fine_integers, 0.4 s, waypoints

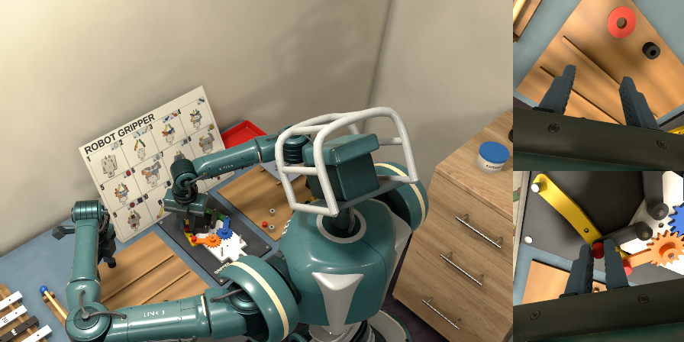R 495 58 44, 0 0 -100, -79 -62 0, 14. L 479 337 108, 0 0 -100, 51 -86 0, 52. Base. Camera -429 694 1386, 51 -49 -71, -67 -74 3
49506,5819,4370,-28248,13742,-9,1404,47914,33717,10802,-30285,-8279,65,5232,0,0,0

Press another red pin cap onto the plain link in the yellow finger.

49448,5733,3144,-28245,13748,-1,773,47917,33717,10802,-30284,-8280,64,5232,0,17,1
